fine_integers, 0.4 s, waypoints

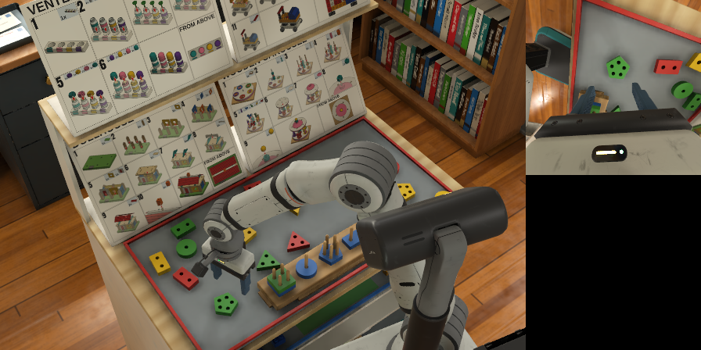R 386 316 944, 0 -1 -100, 84 55 0, 68. Base. Camera -503 559 2299, 63 -24 -74, -38 -92 -3
38577,31625,94364,14888,27590,-51,6780,0,0,0

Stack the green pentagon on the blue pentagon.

38881,33912,90239,13509,28381,-30,6780,78,2,-1
